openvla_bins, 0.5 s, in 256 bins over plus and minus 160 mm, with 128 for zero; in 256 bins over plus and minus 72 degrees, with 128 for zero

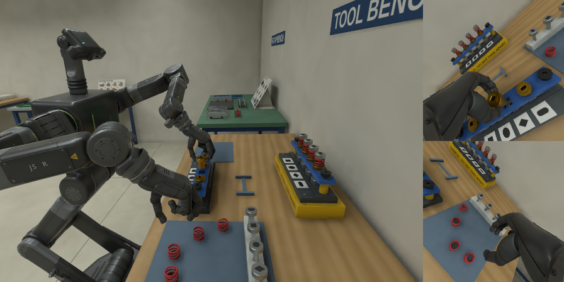R -80 169 529, 4 94 35, 97 -11 20, 44, tips 15 17 124, 24 76 125, 7 76 125, -10 41 67, -21 40 59. L -40 69 908, 4 93 35, -99 0 12, 32, tips 15 -23 124, 24 -70 125, 6 -70 125, -10 -42 56, -22 -42 51. Base. Camera 1359, -4 -94 -35

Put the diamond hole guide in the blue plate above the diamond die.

128 128 128 128 128 128 117 128 128 128 128 128 128 128 128 128 128 128 128 128 128 128 128 134 128 128 128 128 47 128 128 128 128 128 128 128 128 128 128 128 128 128 128 128 128 128 128
